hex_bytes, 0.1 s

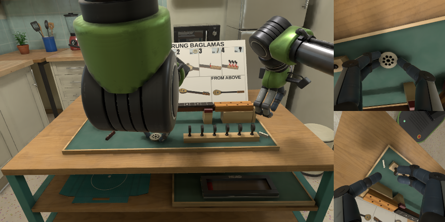R 295 298 567, 0 100 0, -76 0 -66, 30, tips 0 -24 130, 12 23 131, -12 23 131. L -58 380 602, 0 100 0, -95 0 32, 35, tips 0 25 145, 12 -27 147, -12 -27 147. Base. Camera 1289, -2 44 90, 100 5 0

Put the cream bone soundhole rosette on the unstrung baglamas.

800800800800800800C538008008008008008008008008008007FD7EC800800800D72800800800800800800800800800800800800
